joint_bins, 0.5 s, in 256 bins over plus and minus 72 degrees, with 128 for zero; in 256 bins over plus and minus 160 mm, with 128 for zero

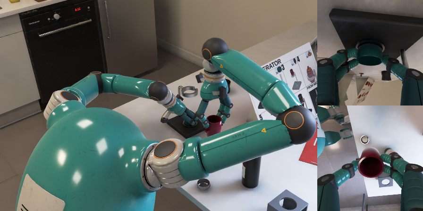R joints 129 83 -56 127 -51 106 -82, 330 -195 272, 0 0 -100, 96 -26 0, 38, tips 0 -28 145, 12 27 147, -12 28 146. L joints 87 53 -58 122 -137 86 162, 549 73 48, 60 -13 -79, 21 98 -1, 43, tips 0 30 145, 12 -31 147, -12 -30 146. Torso joints 380. Base. Camera -505 -761 979, 61 58 -54, 66 -75 -6

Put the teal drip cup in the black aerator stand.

128 128 128 128 128 128 128 48 128 128 128 128 128 128 128 128 128 127 128 128 128 127 128 128 57 128 128 128 128 128 128 128 128 128 128 128 128 128
